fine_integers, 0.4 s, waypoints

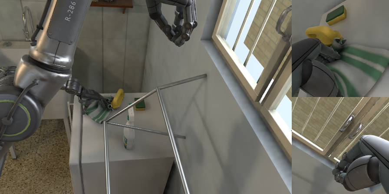R 668 4 920, 28 0 -96, 96 0 28, 0, tips 18 54 146, 27 61 150, 5 59 148, -15 61 145, -33 63 130. L 475 658 22, 1 -1 -100, -93 -37 0, 114, tips 18 13 147, 25 -124 148, 5 -124 149, -15 -125 145, -33 -123 122. Camera 503 -491 1190, 18 72 -67, 98 -15 11
66833,354,91984,20708,20716,2894,0,1761,5369,14612,2674,6147,14963,493,5881,14812,-1458,6132,14479,-3305,6323,13028,47456,65800,2202,25970,-17635,122,11420,1780,1334,14677,2495,-12416,14839,452,-12373,14943,-1451,-12543,14462,-3331,-12304,12234

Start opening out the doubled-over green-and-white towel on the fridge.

66834,358,91993,20709,20712,2890,51,2085,7725,13469,2315,4487,14173,515,5327,14517,-1459,6126,14480,-3299,6319,13029,47416,66500,2088,26157,-17368,20,11420,1760,1332,14683,2510,-12407,14843,467,-12470,14959,-1494,-12510,14472,-3334,-12298,12237
